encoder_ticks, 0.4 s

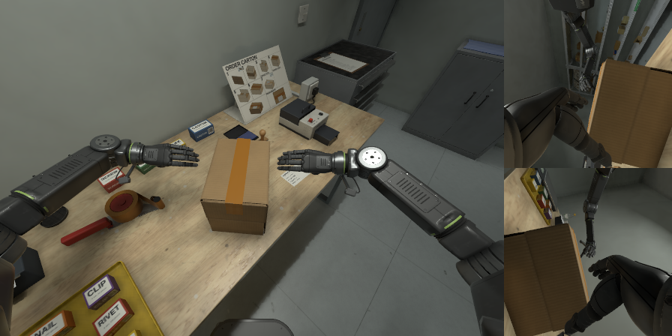R joints 35 49 -43 96 124 -47 -107, 530 -125 1082, 51 53 -68, -26 85 46, 81, tips 12 -10 103, 17 89 104, 3 90 105, -10 91 102, -23 88 85. L joints 52 54 -61 75 148 -66 -129, 549 208 1082, 43 -60 -67, 38 80 -47, 81, tips 12 10 103, 18 -88 105, 3 -90 105, -11 -90 103, -24 -88 85. Torso joints 870. Base. Head 0 49. Camera 133 1 1537, 66 0 -75, 0 -100 0
2444,2609,1563,3137,3458,1511,826,81,12,-10,103,17,89,104,3,90,105,-10,91,102,-23,88,85,2637,2665,1357,2898,3728,1299,579,81,12,10,103,18,-88,105,3,-90,105,-11,-90,103,-24,-88,85,870,0,0,2048,2048,2601

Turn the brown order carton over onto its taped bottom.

2391,2523,1565,2995,3479,1481,666,81,12,-10,103,17,89,104,3,90,105,-10,91,102,-23,88,86,2591,2551,1365,2708,3708,1242,458,81,13,10,103,18,-90,105,3,-90,105,-11,-90,102,-24,-88,86,870,0,0,2048,2047,2601
